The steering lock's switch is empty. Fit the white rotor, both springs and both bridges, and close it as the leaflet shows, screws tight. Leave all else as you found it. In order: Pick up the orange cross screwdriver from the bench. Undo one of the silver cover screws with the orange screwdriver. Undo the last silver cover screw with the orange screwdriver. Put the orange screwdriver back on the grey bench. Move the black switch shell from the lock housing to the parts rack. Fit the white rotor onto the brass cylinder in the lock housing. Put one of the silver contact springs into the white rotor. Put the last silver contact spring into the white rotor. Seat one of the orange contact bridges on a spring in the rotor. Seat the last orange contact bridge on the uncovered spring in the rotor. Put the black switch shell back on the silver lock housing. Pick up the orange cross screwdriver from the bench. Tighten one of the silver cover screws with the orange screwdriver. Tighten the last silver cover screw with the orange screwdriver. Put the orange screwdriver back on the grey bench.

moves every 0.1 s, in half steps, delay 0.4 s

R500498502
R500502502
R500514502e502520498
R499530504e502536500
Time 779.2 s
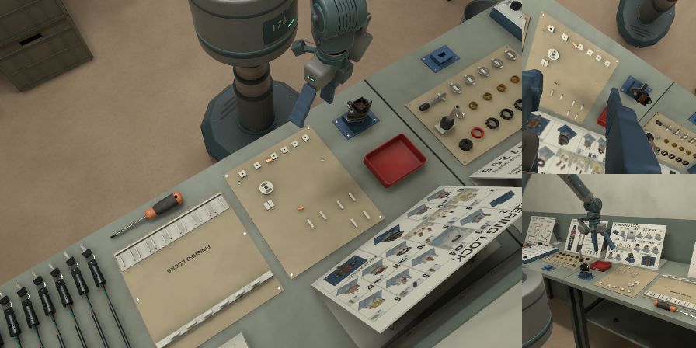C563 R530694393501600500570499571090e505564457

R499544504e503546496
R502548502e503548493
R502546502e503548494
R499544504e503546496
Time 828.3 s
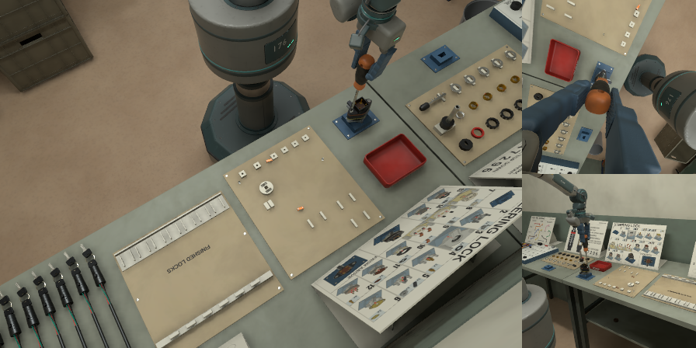C563 R549682408497600503430496572031e506576478

R500498498500430500500
hold
hold
R500498502500500500500
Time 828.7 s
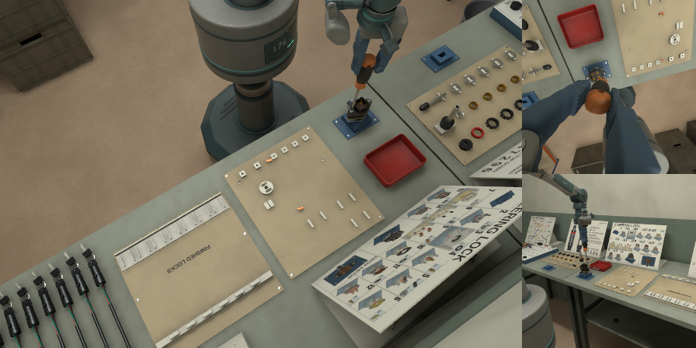C563 R549682405496600500401496491031e506576477

hold
R500496502
R499494504500508500500
R498492508498550500500
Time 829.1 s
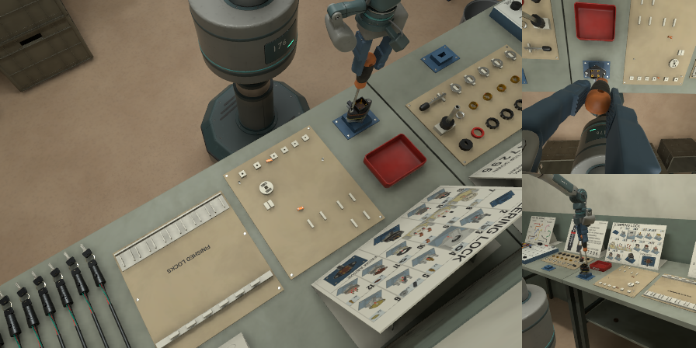C563 R549682405496600498404496471031e505576478

R498494512498594500500
R500496512500614498500
R502498513500618498500
R504498511500618500500
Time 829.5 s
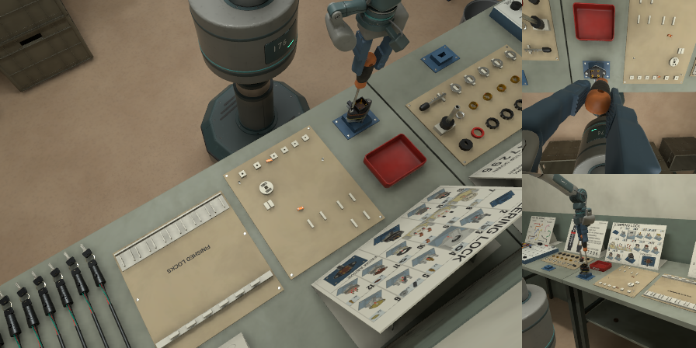C563 R549682405496600498403495478031e506576478

R506498511500618500500
R508496510498618500500
R507498507498610500500
R505500505500568498500
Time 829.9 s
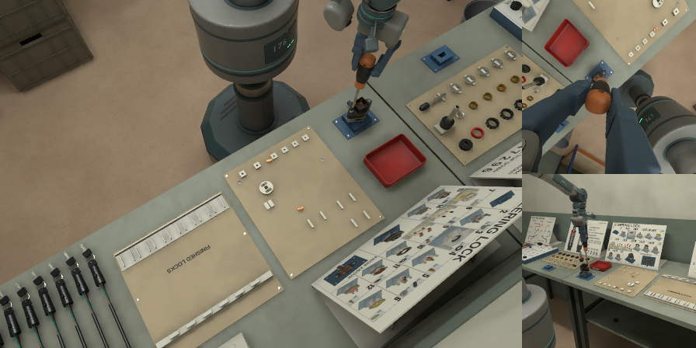C563 R549682407496600502419496558031e505576478

R502502502500516498500
R494502501500456500500
R490500498500408500500
R491498496500384500500
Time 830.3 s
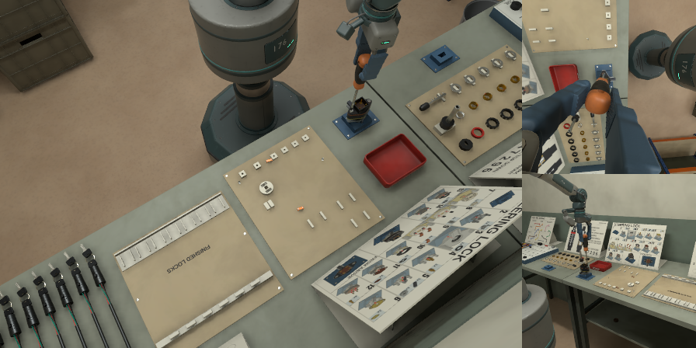C563 R551682409499600504487496599031e505576478

R493498495500380502500
R495498493500382502500
R496498491502382500500
R498498491502382500500
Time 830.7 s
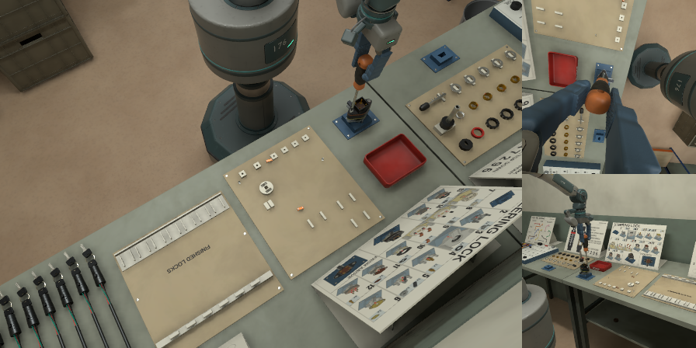C563 R550682408498600503448496585031e505576478

R500498492500390500500
R500498498500432500500
R500498500500476500500
hold
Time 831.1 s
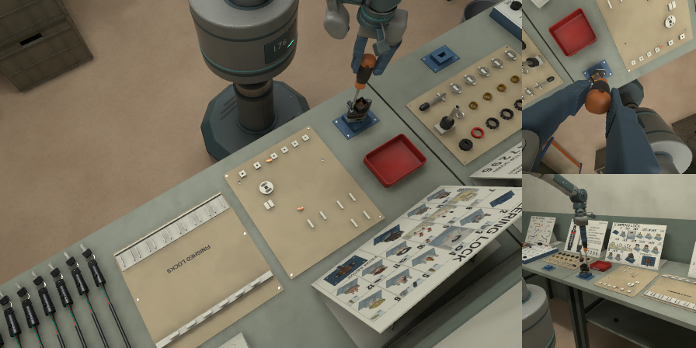C563 R549682406496600501401496512031e506576477

hold
R499496504
R499494504500508500500
R498492508498550500500
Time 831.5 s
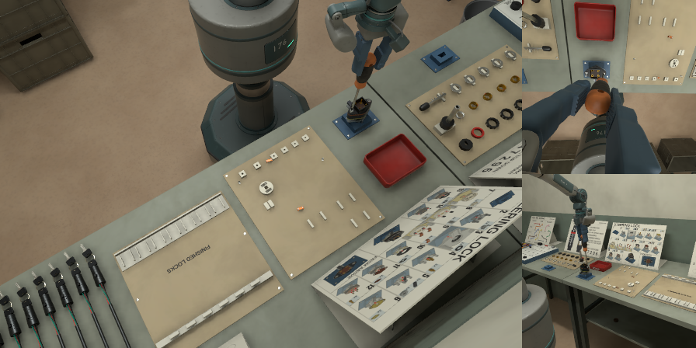C563 R549682405496600499404496471031e506576478

R498494512498594500500
R499496514500614500500
R502498513500618498500
R504498511498618500500
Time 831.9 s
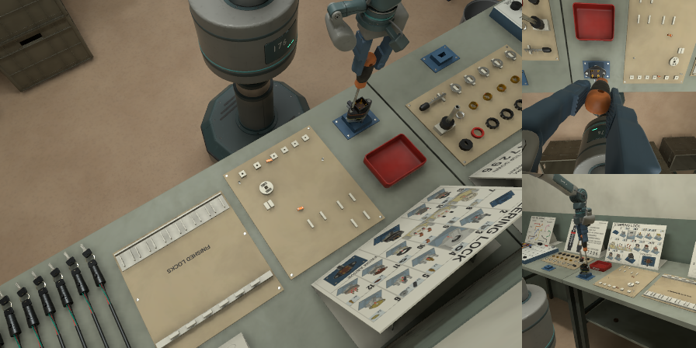C563 R549682405496600499403495478031e506576478

R506498511498618500500
R508496510498620500500
R509496508500620498500
R509496504500618498500
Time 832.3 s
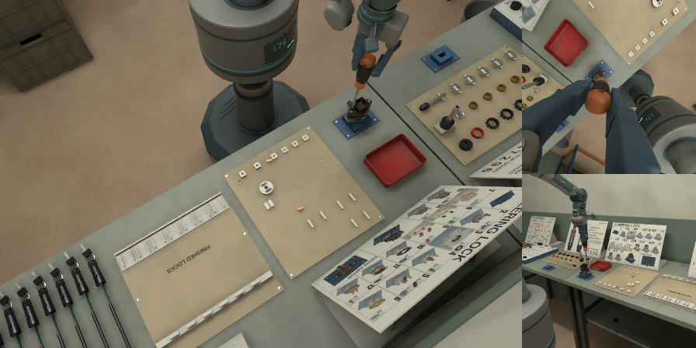C563 R549682407496600502419496559031e505576478

R510498502498618500500
R510498500498618500500
R511498498498618500500
R509498496498620498500
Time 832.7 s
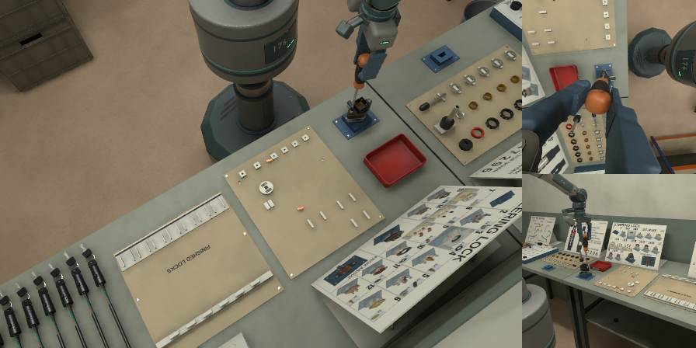C563 R551681409499600505495495600031e505576478

R507498493498620498500
R503496493498618500500
R502496492498618500500
R500498492498620500500
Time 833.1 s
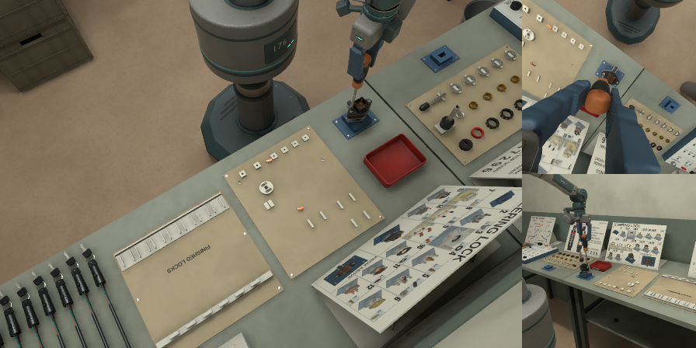C563 R553682408502600503574496567031e505576478

R496498491498620500500
R494496491498618500500
R493496493498618500500
R491496496498618500500
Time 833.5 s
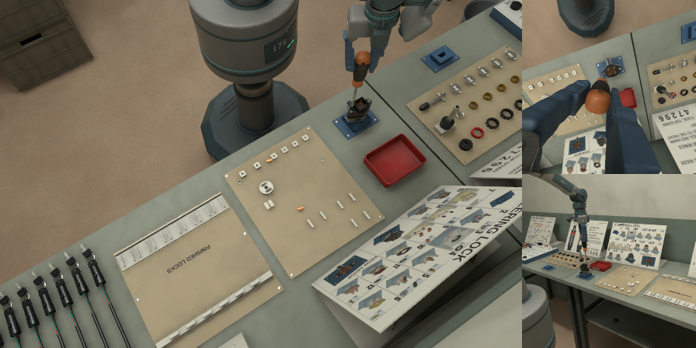C563 R554682406504600500599496483031e505576478

R490498498498610500500
R492500500498570500500
R498502502498518500500
R505502505500454500500
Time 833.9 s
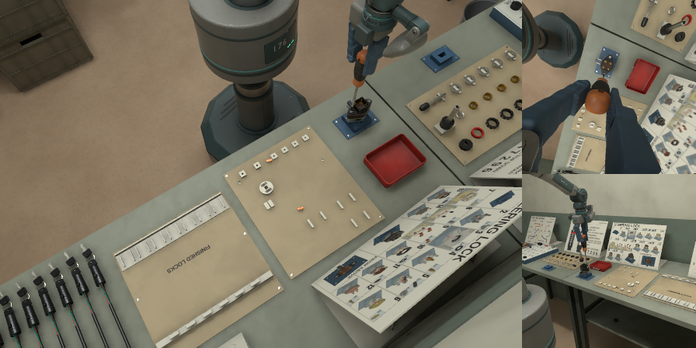C563 R553681404502600497549496413031e505576478

R509500506502406500500
R509498508502386500500
R506498511502382500500
R504498513502380500500
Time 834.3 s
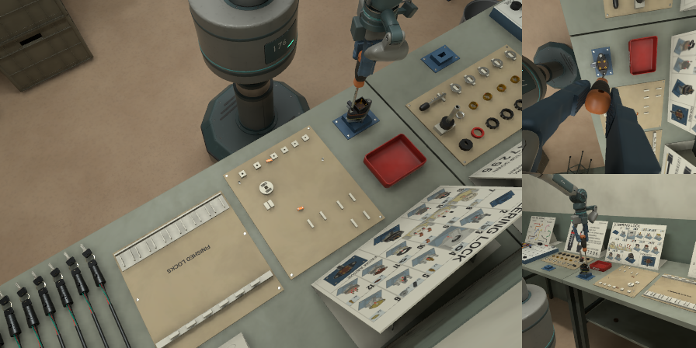C563 R552682403501600495515495401031e505576478

R503498515502380500500
R499498514502382502500
R497498514502382502500
R495498513502380502500
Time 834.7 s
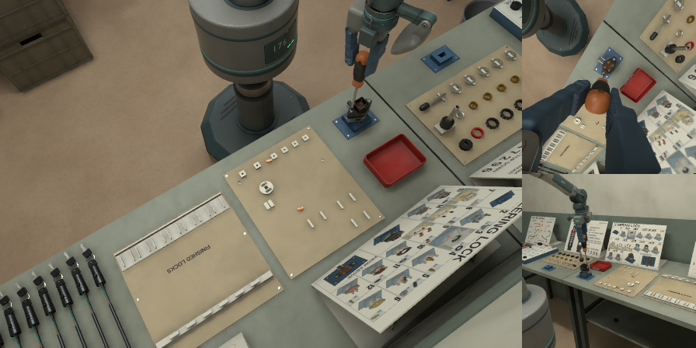C563 R554682405504600498584495446031e505576478

R492498511502380502500
R490498508502380502500
R489498506502382502500
R489498506502382502500
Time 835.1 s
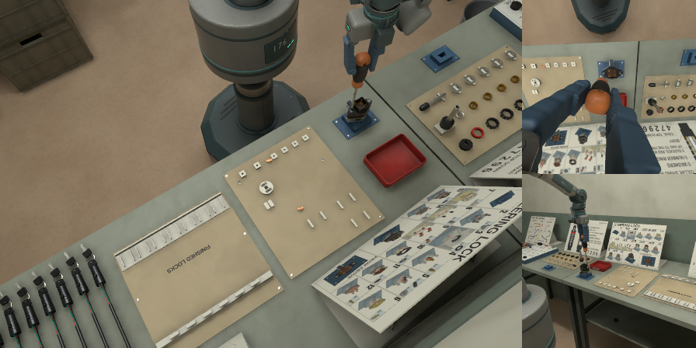C563 R554682407504600501595496532031e505576478

R487498504502382502500
R488498500502380502500
R488498498502380502500
R491498496500382500500
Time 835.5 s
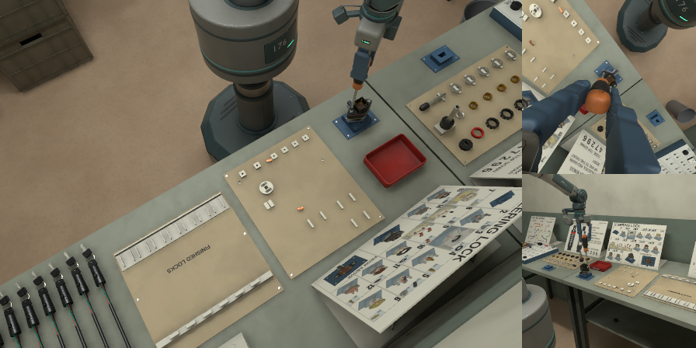C563 R552682409501600504534496594031e505576478

R491498494500382500500
R493498493500382502500
R496498491500382502500
R500498492500380500500
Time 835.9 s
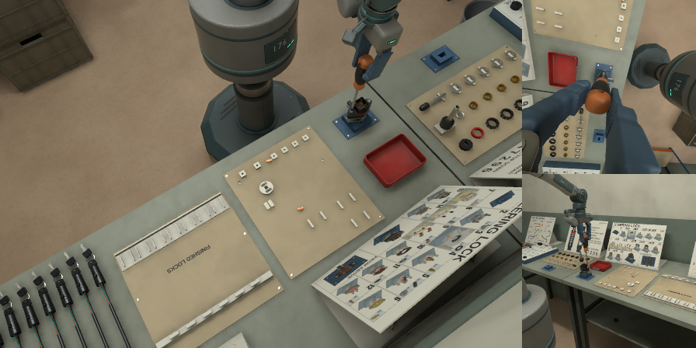C563 R550682408497600504448495585031e506576478

R500498492500388500500
R501498496500430500500
hold
hold
